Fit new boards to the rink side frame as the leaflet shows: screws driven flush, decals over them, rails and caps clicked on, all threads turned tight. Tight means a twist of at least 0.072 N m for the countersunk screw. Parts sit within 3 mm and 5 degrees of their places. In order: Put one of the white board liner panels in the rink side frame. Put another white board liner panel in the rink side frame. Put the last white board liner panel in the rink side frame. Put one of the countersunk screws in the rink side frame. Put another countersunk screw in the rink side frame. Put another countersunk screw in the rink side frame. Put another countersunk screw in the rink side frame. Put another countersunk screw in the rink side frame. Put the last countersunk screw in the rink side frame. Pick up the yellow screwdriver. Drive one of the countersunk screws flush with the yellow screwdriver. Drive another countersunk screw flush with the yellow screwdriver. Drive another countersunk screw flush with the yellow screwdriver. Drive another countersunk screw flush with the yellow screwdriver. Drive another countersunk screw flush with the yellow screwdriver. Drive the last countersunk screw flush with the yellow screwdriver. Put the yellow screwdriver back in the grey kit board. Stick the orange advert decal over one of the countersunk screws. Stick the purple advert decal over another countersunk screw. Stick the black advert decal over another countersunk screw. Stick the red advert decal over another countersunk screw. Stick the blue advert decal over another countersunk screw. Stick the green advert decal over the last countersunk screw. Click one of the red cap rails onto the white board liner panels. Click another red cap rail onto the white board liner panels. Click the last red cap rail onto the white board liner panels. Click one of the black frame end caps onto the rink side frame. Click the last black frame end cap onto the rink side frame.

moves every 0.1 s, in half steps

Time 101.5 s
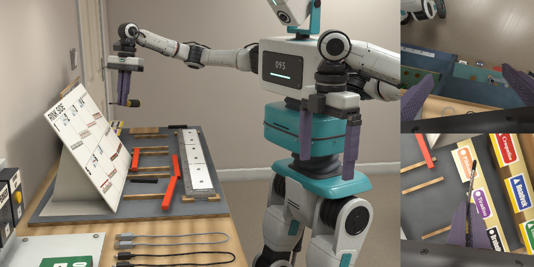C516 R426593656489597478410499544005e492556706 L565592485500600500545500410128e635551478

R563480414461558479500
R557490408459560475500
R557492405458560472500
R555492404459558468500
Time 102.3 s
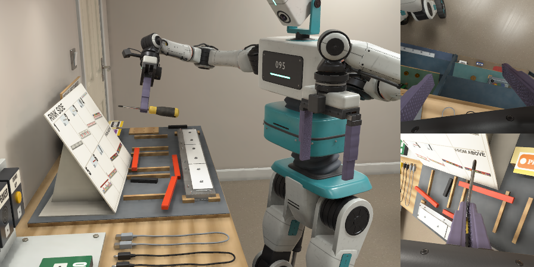C516 R450590617494575434487565575005e501559716 L565592485500600500545500410128e635551478

R555490409461548449500
R555492409462544447500e509498509
R555490409461540444500
R553488410461538442500
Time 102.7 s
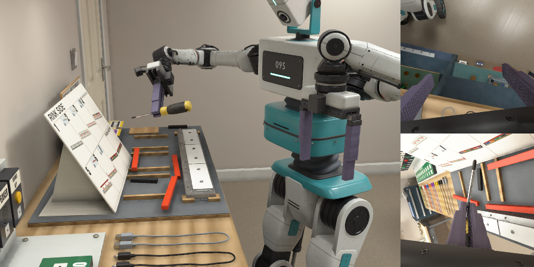C516 R461589600496558419531578555005e503559718 L565592485500600500545500410128e635551478

R553490410462534440500
R555490409463530438500
R553490410463526436500
R545496411461522434500
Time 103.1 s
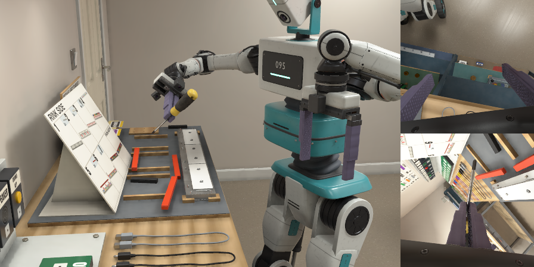C516 R474587578498533406578559519005e500564714 L565592485500600500545500410128e635551478

R533502410464518434500
R514512413466514435500
R496520420469510440500
R487522433474506451500
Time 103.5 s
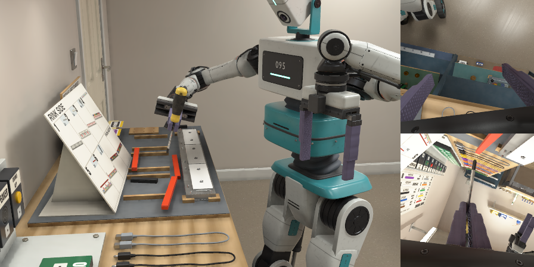C516 R476590560499510400598520501005e494579702 L565592485500600500545500410128e635551478

R486520448480504460500
R492514464484502471500
R495508476490502480500
hold
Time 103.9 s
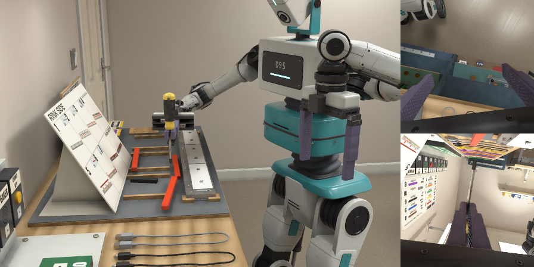C516 R475592553499500400600500499005e496594693 L565592485500600500544500410128e635551478

R498502496
hold
R500500500
L499500502500498500460
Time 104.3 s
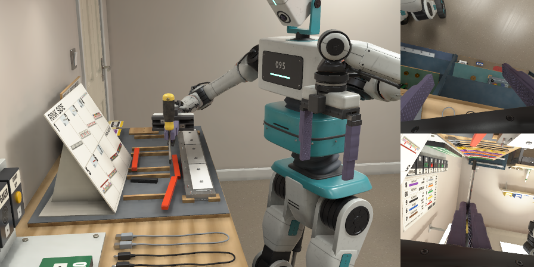C516 R475593553499500400600500499005e496595692 L565592485500600500545500411128e635551478

L489502509502492504460
L476504519505482511460
L460508530509470519460
L448510541512462524460
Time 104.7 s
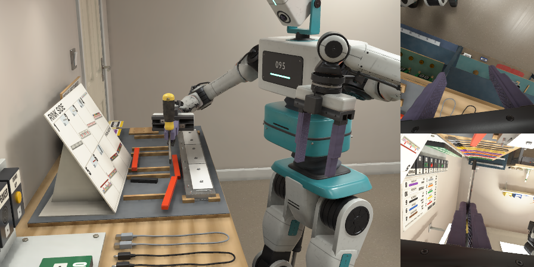C516 R475593553499500400600500499005e496595693 L559594490490599504559509420070e635551478

L433512550519452529460
L422512559525444533465
L417512566532440534500
L416512567540440534500
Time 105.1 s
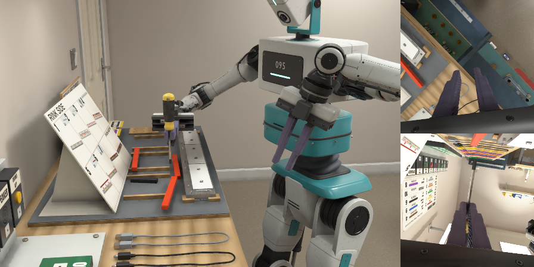C516 R475593553499500400600500499005e496595693 L542597503464592513581538454024e637553478

L414512566542442533500
L414510566546444531500
L413508568552446531500
L416508565553450529500
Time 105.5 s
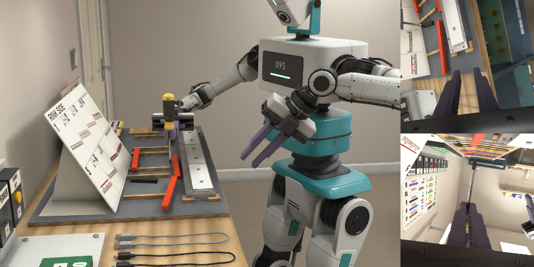C516 R475593553499500400600500499005e496595693 L523599518438575522578563507024e637554478

L425508559551458525500
L434506553551466522500
L440504548547472520500
L447504543543476516500
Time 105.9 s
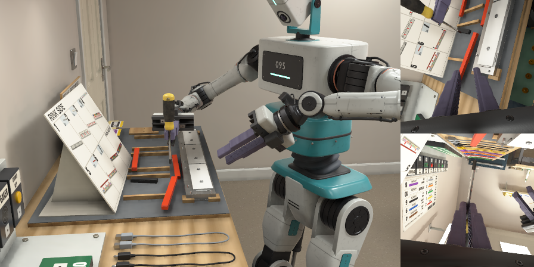C516 R475593553499500400600500499005e496595693 L509600529421555528561563548024e629553476

L453504540539480514500
L456504537539482514500
L463502530532486511500
L475500524523492509500
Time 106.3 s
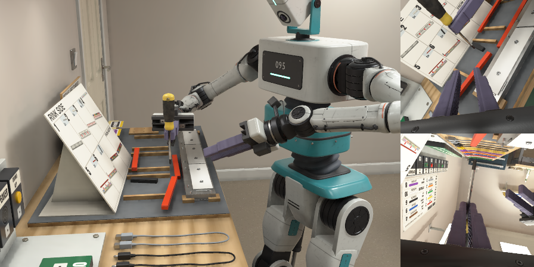C516 R475593553499500400600500499005e496595693 L501601535415542531551553568024e619557473

L480500517518494506500e484540501
L481502516518496506500e494558505
L481502516518496506500e497568510
L482502514516494505500e499572514
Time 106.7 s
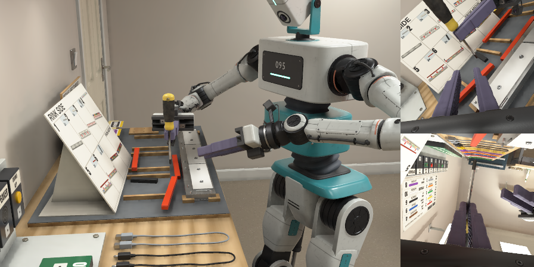C516 R475593553499500400600500499005e496595693 L496601540411533533545544577024e617568474

L482500514516494505500e499572519
L482500514516494505500e499572522
L476502519522494507500e496586532
L462504532536492512500e491622560
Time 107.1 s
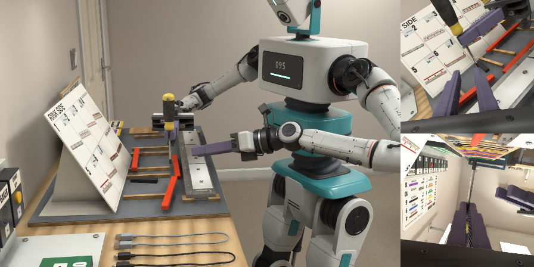C516 R475593553499500400600500499005e496595693 L491601544409524534540533585024e616585479

L450504541548490513500e488644588
L450504538548492513500e487630599
L458502534543496512500e488600595
L471502526531498508500
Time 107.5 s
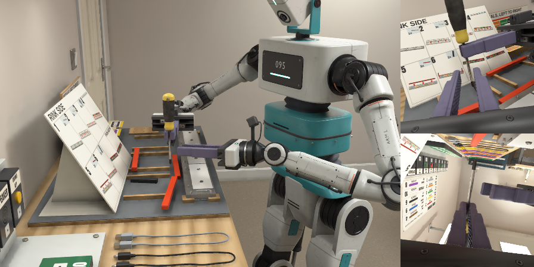C516 R475593553499500400600500499005e496595693 L481602552406504534534505594024e613611498

L481502519521498505500
L490500510
hold
L500500500500500500500
hold
L499500502
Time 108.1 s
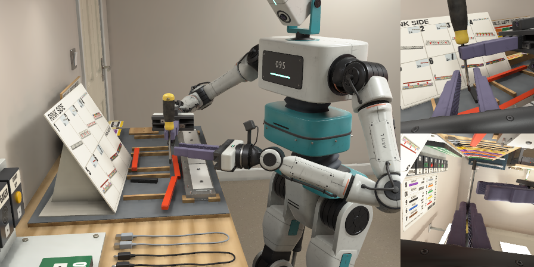C516 R475593553499500400600500499005e496595692 L479602553406500534534500594024e612616504

L486500505
L471498509e472518522
L466498510e469522529
L470498510
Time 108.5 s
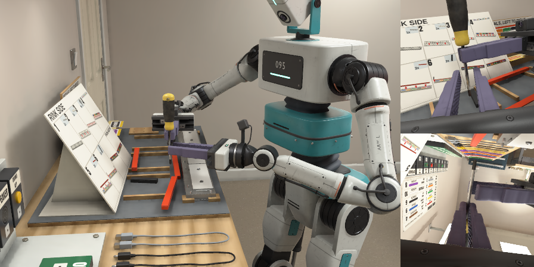C516 R475593553499500400600500499005e496595692 L474602555406500534534500594024e607619508

L482500507
L493500502
hold
L500500500500500500476
hold
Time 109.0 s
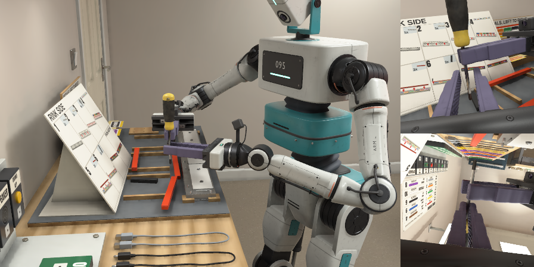C516 R475593553499500400600500499005e496595692 L472602556406500534534500594024e604620509

hold
hold
hold
hold
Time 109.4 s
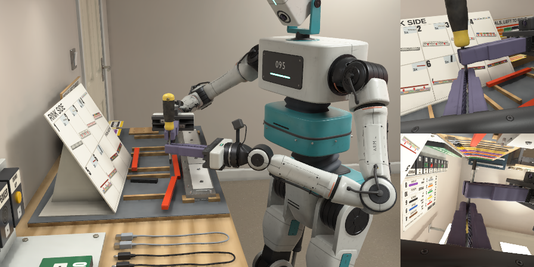C516 R475593553499500400600500499005e496595693 L472602556406500534534500594005e604620509

hold
hold
R500500500498500499519
hold
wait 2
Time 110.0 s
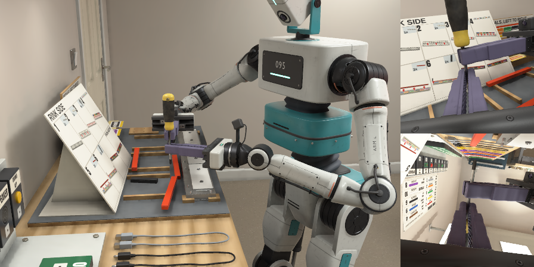C516 R475593553499500400600500499006e496595692 L472602556406501534534501594005e604620509

hold
hold
R502500511
R501500536
